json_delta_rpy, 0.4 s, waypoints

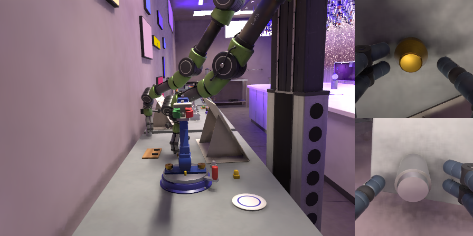R 427 -697 49, 0 0 -100, -2 100 0, 64, tips 0 -41 146, 12 40 147, -12 40 147. L 338 -239 32, 0 0 -100, -78 -63 0, 52, tips 0 35 145, 12 -34 147, -12 -34 147. Base. Camera 654 963 415, -24 -95 -18, -97 25 -4

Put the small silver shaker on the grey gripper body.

{"right": {"position": {"x": 2.4, "y": -2.7, "z": -0.5}, "grip": 0.38, "thumb": {"thumb_x": 0.0, "thumb_y": 8.2, "thumb_z": -0.5}, "index": {"index_x": 0.0, "index_y": -6.7, "index_z": 0.0}, "middle": {"middle_x": 0.0, "middle_y": -7.9, "middle_z": 0.0}}, "left": {"position": {"x": -0.4, "y": 2.0, "z": 0.9}, "grip": 0.29, "thumb": {"thumb_x": 0.0, "thumb_y": -6.8, "thumb_z": 0.0}, "index": {"index_x": 0.0, "index_y": 6.7, "index_z": 0.1}, "middle": {"middle_x": 0.0, "middle_y": 6.8, "middle_z": 0.1}}, "base": {"forward": 0.1, "left": -0.1, "turn_left": 0.0}}
